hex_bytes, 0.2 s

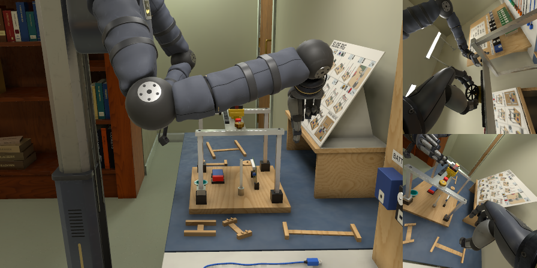R 213 273 870, 3 99 13, 15 -14 98, 38, tips 15 10 124, 15 82 125, 6 43 74, -10 40 66, -22 39 60. L 42 275 1109, 100 0 -1, 1 42 91, 37, tips 15 -21 124, 24 -73 125, 6 -73 125, -10 -43 56, -22 -42 51. Base. Camera 1362, -1 30 95, 100 2 0

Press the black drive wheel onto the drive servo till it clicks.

8008008008008008009C18008008008008008008008008008008008008008008008027FD825800800800C5A800800800800800800800800800800800800800800800800800800
